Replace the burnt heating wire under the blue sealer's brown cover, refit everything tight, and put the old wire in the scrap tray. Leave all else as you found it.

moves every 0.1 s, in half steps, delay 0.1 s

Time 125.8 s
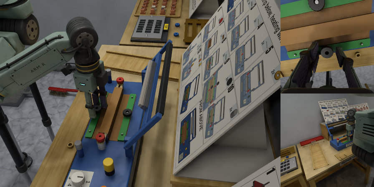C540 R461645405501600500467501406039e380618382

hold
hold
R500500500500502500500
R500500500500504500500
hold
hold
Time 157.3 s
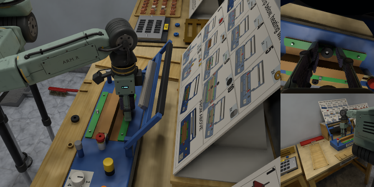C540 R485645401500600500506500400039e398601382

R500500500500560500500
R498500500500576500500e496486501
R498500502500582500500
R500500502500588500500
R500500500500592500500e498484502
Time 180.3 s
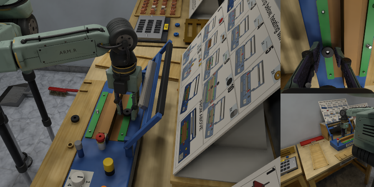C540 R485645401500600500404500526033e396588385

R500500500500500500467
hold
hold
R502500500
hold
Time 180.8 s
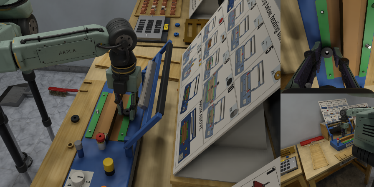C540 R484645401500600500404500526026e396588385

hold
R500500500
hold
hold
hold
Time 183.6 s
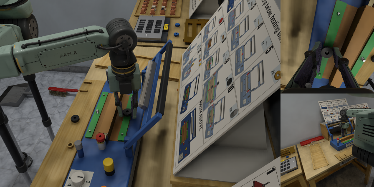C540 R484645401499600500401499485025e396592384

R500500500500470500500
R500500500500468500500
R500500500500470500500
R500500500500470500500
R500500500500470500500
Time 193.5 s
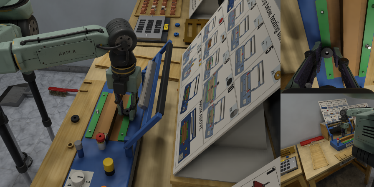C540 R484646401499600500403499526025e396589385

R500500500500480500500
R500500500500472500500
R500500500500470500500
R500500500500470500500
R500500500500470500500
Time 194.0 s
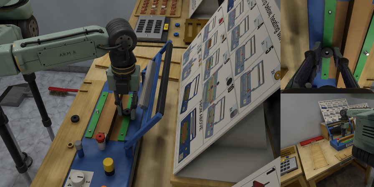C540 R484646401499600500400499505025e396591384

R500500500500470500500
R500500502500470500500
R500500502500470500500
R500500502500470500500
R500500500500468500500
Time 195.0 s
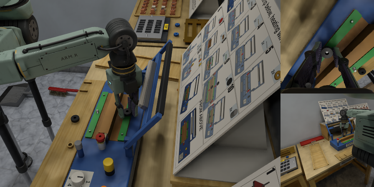C540 R484646401500600500414499449025e397596383

R500500500500470500500
R500500500500470500500
R500500500500476500500
hold
hold
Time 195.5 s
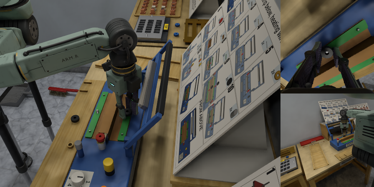C540 R484645401500600500429499430025e397598383

R500500500500494500500
R500500500502468500500
R500500500502440500500
R500500500500430500500
R500500500500426500500
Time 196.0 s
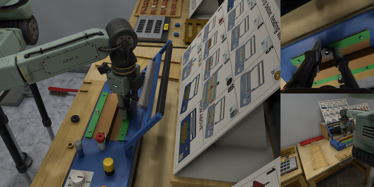C540 R485645401499600500454500411025e398600383

R500500500500426498500
R500500500500430498500
R500500500502456500500
hold
hold
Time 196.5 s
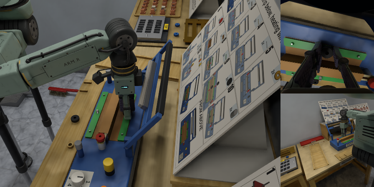C540 R485645401500600500507500400025e399605382

hold
R500500500500500500500
Re498488502
R502498500
Re498486502
R500500500e500500500
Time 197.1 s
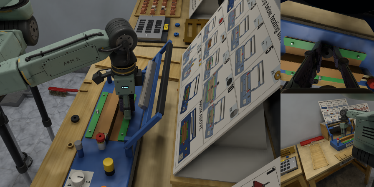C540 R485645401500600500507500400025e398603383

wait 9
R502500500
hold
hold
hold
R500500500
hold
hold
R500500500500500500514
hold
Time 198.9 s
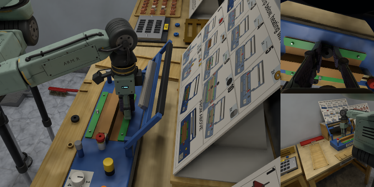C540 R485645401500600500507500400025e398603383

hold
hold
hold
hold
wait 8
R500500500500530500494e493466505
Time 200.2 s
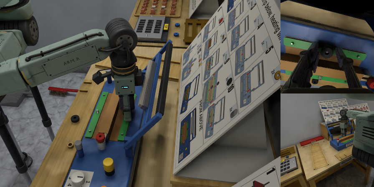C540 R485645401500600500507500400039e398603383

R500500500500560500500e490454506
R500498498500576500500
R500500500500582500500e495482503
R500502500500588500500
R500500500500592500500e495480503
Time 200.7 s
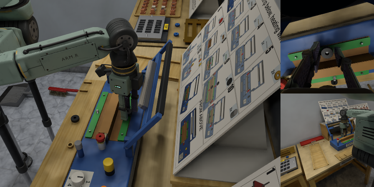C540 R485646401500600500455500411033e397596384

R500500498500592500500
R500502500500592500500e495478505
R500502500500592500500
R500498500500586500500e498494502
R500498500500580500500
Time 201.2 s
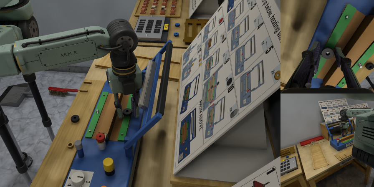C540 R485646401499600500403499477033e396591385

R500500500500568500500
R500500502500540500500
R500500502500514498500
R500500500
hold
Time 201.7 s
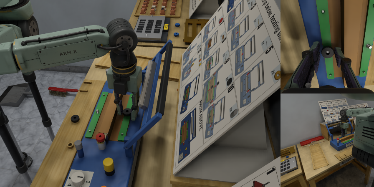C540 R485646401500600500404500526033e396590385

R500500500500500500467
hold
hold
hold
hold
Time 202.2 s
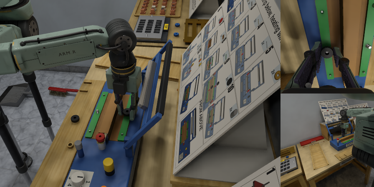C540 R484646401500600500404500526026e396590385

hold
hold
hold
R500498500
hold
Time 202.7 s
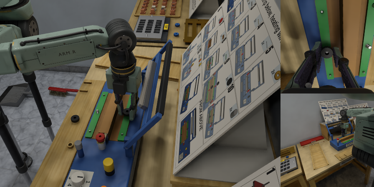C540 R484646401500600500404500527025e396590385

hold
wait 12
R500498500500492500500
R500498500500480500500
R500498500500472500500
R500498500500470500500
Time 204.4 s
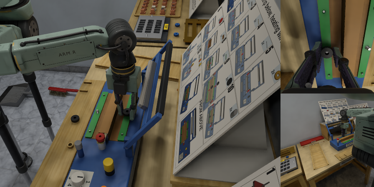C540 R484646401500600500402500520025e396591385

R500498500500470500500
R500498500500468500500
R500498500500470500500
R500498500500470500500
R500498500500470500500
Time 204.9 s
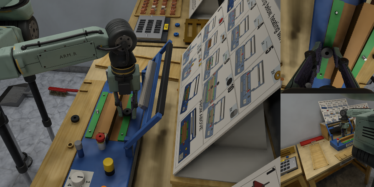C540 R484646401500600500400500490025e396593384

R500498500500470500500
R500498500500470500500
R500498500500468500500
R500498500500470500500
R500498500500470500500
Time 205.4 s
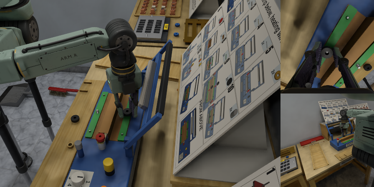C540 R484646401500600500407500462025e397596384

R500498502500470500500
R500498502500470500500
R500498502500470500500
R500498500500468500500
R500498500500476500500
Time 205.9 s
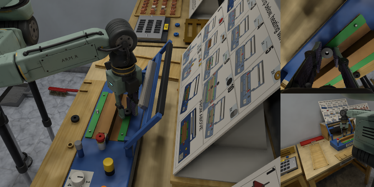C540 R484646401499600500422500438025e397598383

hold
R500498500500498500500
hold
hold
R500498500500484500500
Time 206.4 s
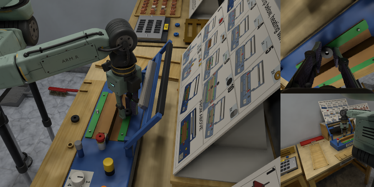C540 R484646401499600500429500429025e397599383

R500498500500452500500
R502498500500432500500
R502498500500426500500
R500498500500426498500
R500498500500426498500
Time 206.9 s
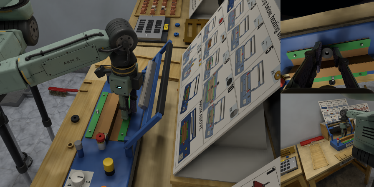C540 R484646401499600500474500403025e398603383

R500498500500444500500
R500498500500474500500
hold
R500498500500498500500
hold
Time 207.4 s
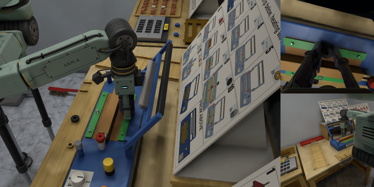C540 R485646401500600500506500400025e399606382

hold
R500500500
R500498500e498490502
hold
Re496484501
R500500500e500500500
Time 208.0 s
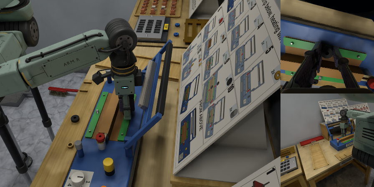C540 R485646401500600500507500400025e398604383

hold
hold
hold
hold
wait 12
R500500500500500500514
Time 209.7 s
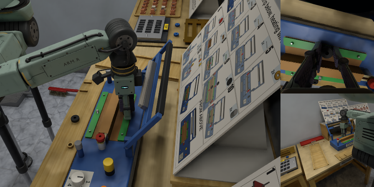C540 R485646401500600500507500400025e398604383

hold
hold
hold
hold
hold
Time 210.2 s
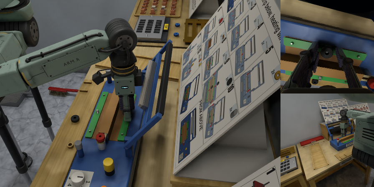C540 R485646401500600500507500400039e398604383

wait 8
R500500502500530500494e491466504
R500500502500560500500e489454506
R500498500500574500500
R500500498500582500500e495482503
R500500498500588500500
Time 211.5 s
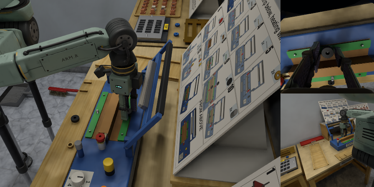C540 R485646401500600500462500407033e397598383

R500500500500592500500e495480503
R500500500500596500500
R500500500500594500500e495478505
R498500500500592500500
R500498500500588500500
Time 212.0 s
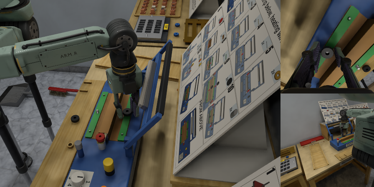C540 R484646401499600500405499470033e396593384

R500500500500578498500
R500502500500566500500
R500500500500540500500
hold
hold
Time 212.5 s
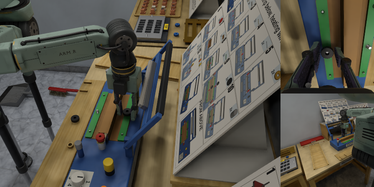C540 R484646401500600500403500526033e396590385

R500500500500500500467
hold
hold
hold
hold
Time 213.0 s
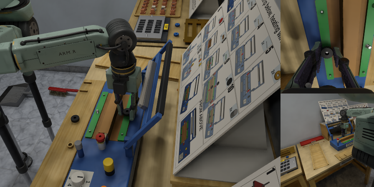C540 R484646401500600500404500526026e396590385

hold
hold
hold
hold
hold
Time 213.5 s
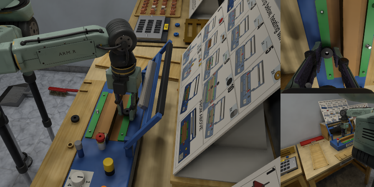C540 R484646401500600500404500526025e396590385

hold
hold
R500500500
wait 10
R500500500500492500500
R500500500500480500500
R500500500500472500500
R500500500500470500500
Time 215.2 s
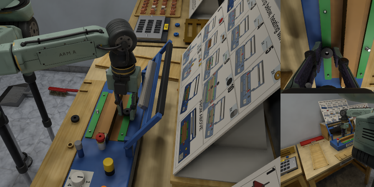C540 R484646401499600500401499517025e396591385

R500500502500470500500
R500500502500470500500
R500500502500470500500
R500500500500468500500
R500500500500468500500
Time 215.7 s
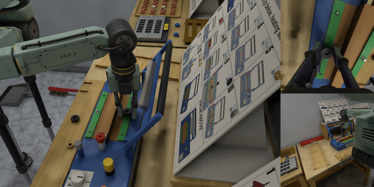C540 R484646401499600500401499488025e396593384

R500500500500470498500
R500500500500470498500
R500500500500470500500
R500500500500470500500
R500500500500470500500
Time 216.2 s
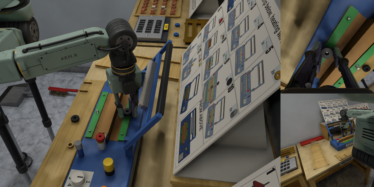C540 R484646401499600500408500460025e397596384

R500500500500470500500
R500500500500472500500
R500500500500470500500
R500500500500470500500
R500500500500476500500
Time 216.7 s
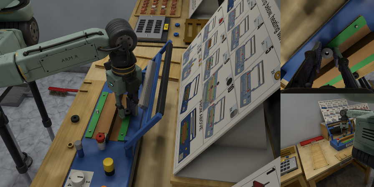C540 R484646401500600500424500435025e397599383

hold
hold
hold
R500500500500482500500
R500500500500452500500
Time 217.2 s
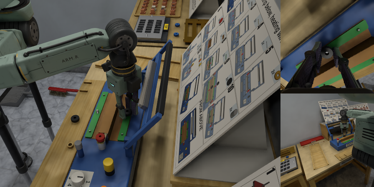C540 R484646401500600500430500428025e397599383

R500500500500432500500
R500500500500428500500
R500500500502428500500
R500500500502426500500
R500500500500442500500
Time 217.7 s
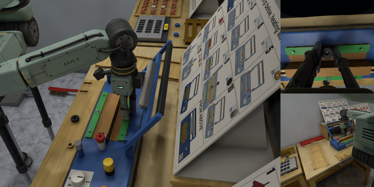C540 R485646401500600500487500401025e398604383

R500500500500474500500
hold
hold
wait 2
R500498500e498488502
hold
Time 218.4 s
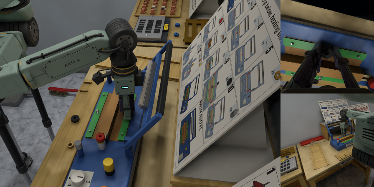C540 R485646401500600500506500400025e399606382

R500500500
hold
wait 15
R500500500500500500514
hold
hold
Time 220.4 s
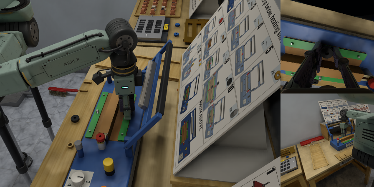C540 R485646401500600500506500400027e399604383

hold
hold
hold
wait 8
R498500500500528500494e491464504
R498500500500560500500e489454506
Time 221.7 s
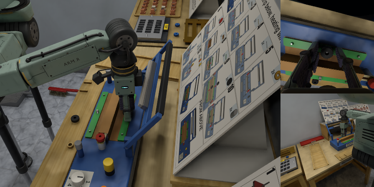C540 R485646401500600500504500400039e399604383

R500498500500576500500
R500500498500582500500e495482503
R500500498500588500500
R500498500500592500500e495478505
R502500500500596500500
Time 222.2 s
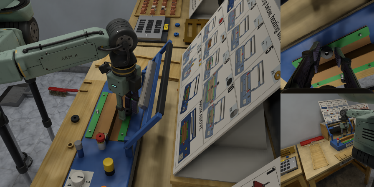C540 R484646401499600500433499426033e397596384

R502500500500592498500e495480503
R500500500500590498500
R500500500500588500500
R500502502500580500500
R500502502500566500500
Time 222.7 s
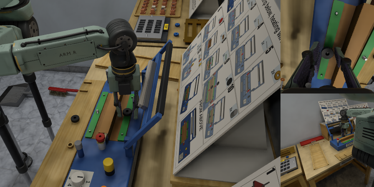C540 R485646401500600500400500501033e396591385

R500500500500542500500
hold
hold
hold
R500500500500500500467
hold
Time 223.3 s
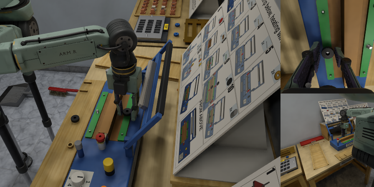C540 R485646401500600500403500526033e396590385

hold
hold
hold
R502500500
hold
